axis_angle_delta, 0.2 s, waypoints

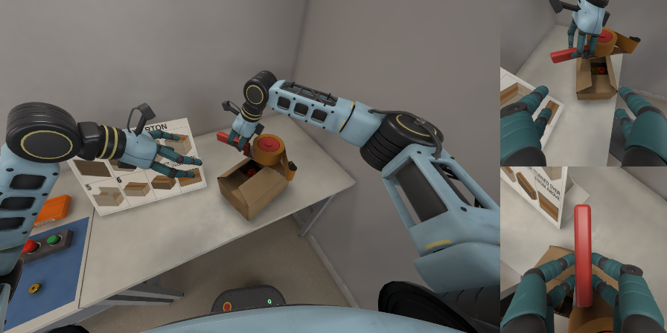R 574 -13 1085, 19 28 -94, 82 -57 0, 15, tips 18 -16 129, 19 15 131, -19 15 131, -19 -16 131. L 443 135 1176, 41 -58 -70, -82 -58 0, 98, tips 18 57 131, 19 -57 131, -19 -57 131, -19 57 131. Base. Head -6 50. Camera 132 -7 1484, 64 -7 -77, -10 -99 0

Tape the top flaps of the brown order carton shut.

right position: -0.1 0.2 4.7; rotation: 0.85 -0.02 -0.53 7.6; gripper: 0.0; thumb: 0.0 2.7 -1.4; index: 0.0 -4.4 -3.5; middle: 0.0 -4.3 -3.4; ring: 0.0 4.5 -3.6
left position: 0.2 -1.0 -0.7; gripper: 9.9; thumb: 0.0 0.0 0.0; index: 0.0 0.0 0.0; middle: 0.0 0.0 0.0; ring: 0.0 0.0 -0.1
base: 0.0 0.0 0.0
